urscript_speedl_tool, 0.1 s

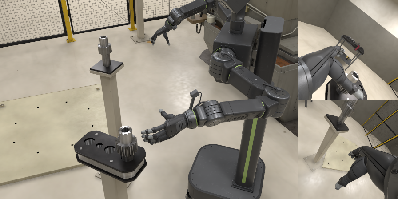R 40 787 1774, 0 100 0, -99 0 15, 81, tips 13 -10 103, 18 89 104, 3 90 105, -11 90 102, -24 88 86. L -20 632 805, -88 17 44, 44 0 90, 81, tips 13 26 94, 18 -105 94, 3 -105 95, -11 -106 92, -24 -101 75. Camera 930, -2 56 83, 100 4 0

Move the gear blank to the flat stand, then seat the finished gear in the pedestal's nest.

halt
